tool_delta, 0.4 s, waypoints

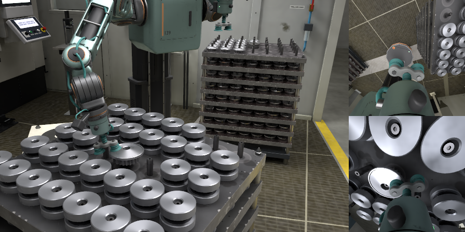R -182 436 803, 22 98 0, -98 22 2, 0. L 180 147 1198, 0 100 0, -82 0 -57, 40. Camera 585, 1 38 93, 100 -2 0

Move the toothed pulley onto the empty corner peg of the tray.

R500488447498500500500 L499500500500500500500
